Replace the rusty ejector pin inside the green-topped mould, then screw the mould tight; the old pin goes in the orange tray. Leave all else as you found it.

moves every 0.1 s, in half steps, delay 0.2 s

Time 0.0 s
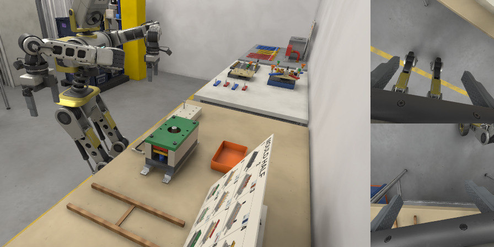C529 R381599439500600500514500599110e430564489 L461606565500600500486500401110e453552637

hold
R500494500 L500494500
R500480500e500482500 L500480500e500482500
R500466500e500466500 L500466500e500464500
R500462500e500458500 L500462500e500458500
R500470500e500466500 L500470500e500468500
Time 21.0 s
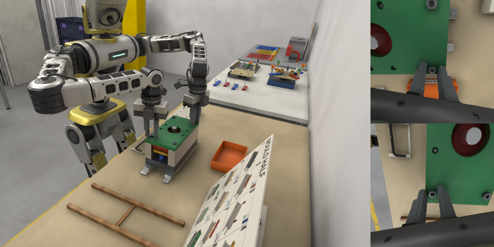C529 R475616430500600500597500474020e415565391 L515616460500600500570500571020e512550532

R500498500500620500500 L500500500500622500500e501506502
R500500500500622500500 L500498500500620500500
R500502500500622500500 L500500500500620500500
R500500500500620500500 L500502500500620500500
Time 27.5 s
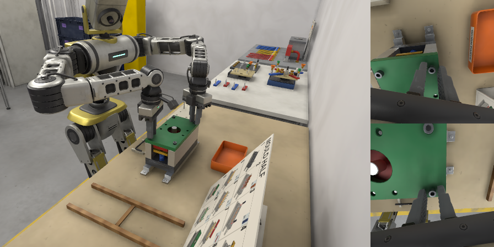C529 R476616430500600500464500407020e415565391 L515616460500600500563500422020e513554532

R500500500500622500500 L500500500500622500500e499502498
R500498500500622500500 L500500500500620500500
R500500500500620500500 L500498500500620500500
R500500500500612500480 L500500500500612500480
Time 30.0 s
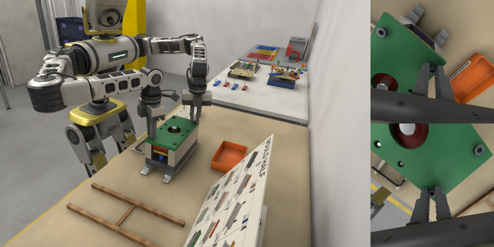C529 R475616430500600500563500422012e415564391 L515616460500600500599500516012e513553532

R501500502500380500500 L502500499500378500500
R501500502500378500500 L502500499500378500500
R501500502500378500500 L502500499500380500500
R501500502500380500500 L502500499500380500500
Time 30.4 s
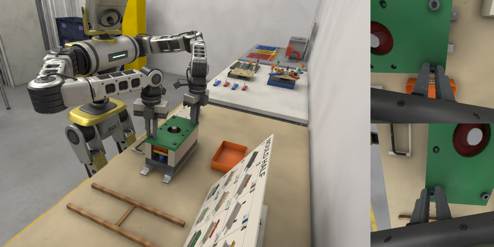C529 R476616430500600500600500500012e415565391 L515616460500600500549500587012e512550532

R499500503501380502500e503494501 L502500499500380500500
R498500501501378502500 L503500501500378500500
R498500501500378500500 L503500501500378500500e493480495
R498500501500380500500 L503500501502380499500
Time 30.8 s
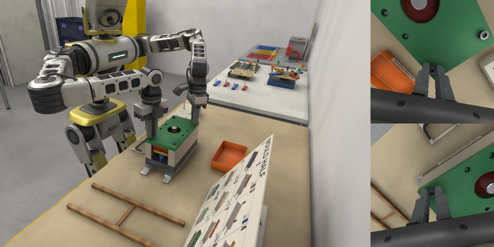C529 R476616430500600500562500578012e415565391 L515616460500600500463500593012e511547531

R498500501500388500515 L503500501502388499515
R498500501499428503508 L503500501500428500508
R500500500498482501500 L500500500500482500500
R502500499500546500500 L498500501500546500500
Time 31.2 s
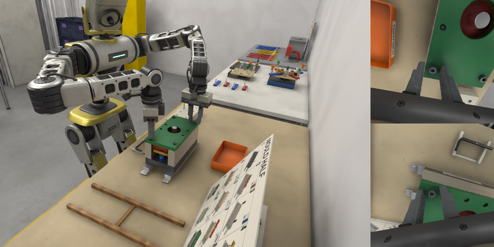C529 R475616430500600500484500599027e415565391 L515616460500600500407500536022e510543530

R500500500500594500500 L498500501500594500500
R500500500500616500500e499494498 L500500500500616500500
R500500500500620500500 L500502500500620500500
R500500500500622500500 L500500500500622500500
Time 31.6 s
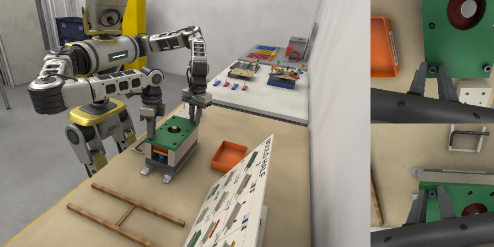C529 R475616430499600500525500597020e415566391 L515616460500600500429500570020e510544530

R500500500500622500500 L500500500500622500500
R500500500500622500500 L500500500500620500500e504508502
R500500500500620500500 L502500499500620500500
R500500500499620498500 L500500500500622500500
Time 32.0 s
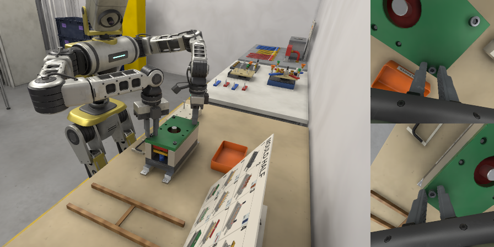C529 R475616430499600500591500540020e415565391 L515616460500600500511500599020e511548531

R500500500499620498500 L500502500500620500500
R500500500500622500500e496496498 L500500500499620498500
R500500500502622499500 L500500500500620500500
R500500500500620500500 L500500500500622500500
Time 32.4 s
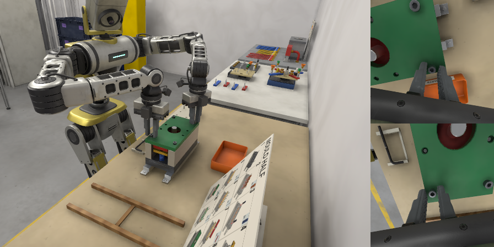C529 R475616430500600500589500454020e415565391 L515616460500600500584500554020e512551532

R500500500500620500500 L500500500500622500500
R500500500500622500500 L500500500500620500500
R500500500500622500500e503496501 L500500500500620500500
R500500500500620500500 L500500500500620500500
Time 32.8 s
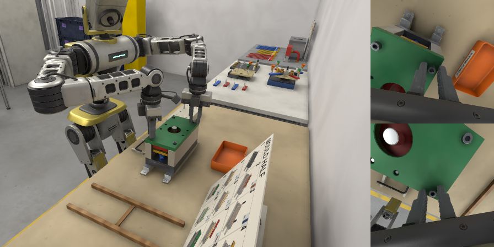C529 R476616430500600500519500402020e415565391 L515616460500600500595500468020e513553532

R500500500500620500500 L500500500500620500500e501504502
R500500500500620500500 L500500500500620500500
R500500500500620500500 L500500500500622500500
R500500500500622500500 L500502500500622500500
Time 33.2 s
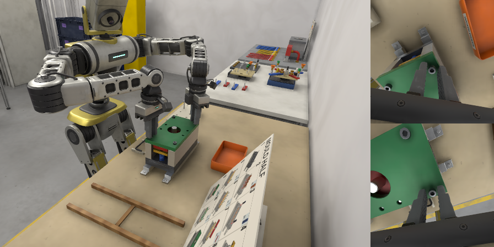C529 R475616430500600500435500424020e415565391 L515616460500600500534500406020e513555532

R500500500500622500500 L500500500500620500500
R500500500500620500500e503494501 L500500500502620499500
R500500500500612500480 L500500500502612499480
R500500500500572500500 L500500500500572500500
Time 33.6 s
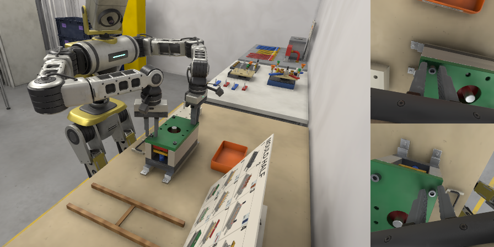C529 R475616430500600500400500503020e415565391 L515616460500600500448500415020e513557532

hold
L500500500500504500500
hold
hold
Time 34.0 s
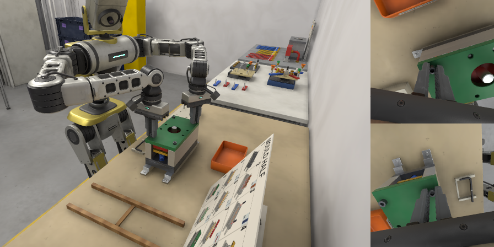C529 R476616430500600500410500544011e415565391 L515616460500600500417500444011e513558532

R500500500500450500500 L500500500500450500500
R500500500500400500500 L500500500500400500500e499492498
R500500500500382500500 L500500500500380500500
R500500500500380500500 L500500500500380500500
R500500500500380500500 L500500500500380500500
